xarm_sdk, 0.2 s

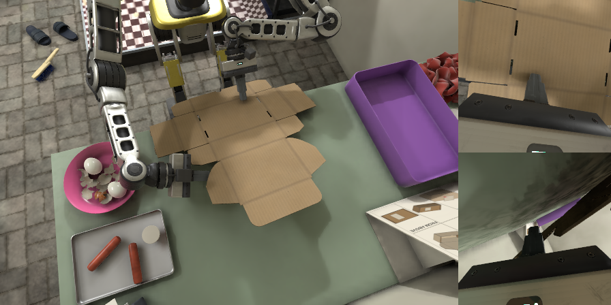R 624 -90 850, 17 91 -38, -93 28 24, 0. L 372 82 808, 72 0 -69, 1 -100 0, 0. Base. Camera 793 -127 1498, -32 14 -94, 29 96 4
right.set_servo_cartesian([623.6, -89.5, 850.2, 147.7, 63.5, -136.0])
right.set_gripper_position(0)
left.set_servo_cartesian([371.5, 82.0, 808.3, 179.9, -46.1, 0.4])
left.set_gripper_position(0)
base.move(0.0, 0.0, 0.0)

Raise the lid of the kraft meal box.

right.set_servo_cartesian([623.8, -89.3, 850.2, 147.7, 63.4, -136.0])
left.set_servo_cartesian([375.8, 81.9, 831.3, 179.9, -46.0, 0.4])
base.move(0.3, 0.0, 0.0)
